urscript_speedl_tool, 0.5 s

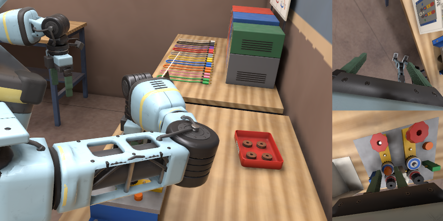R -53 532 777, 0 100 0, -17 0 -99, 34. L -334 446 1033, 0 100 0, 62 0 -78, 110. Base. Camera 654, 2 45 89, 100 -6 0

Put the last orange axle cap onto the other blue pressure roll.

speedl(in_tool([0.001, 0.000, -0.041, 0.00, 0.00, 0.00]), a=5) # right
rq_move(176) # right
speedl(in_tool([0.000, 0.000, 0.000, 0.00, 0.00, 0.00]), a=5) # left
rq_move(0) # left
set_base([0.000, 0.000, 0.000])
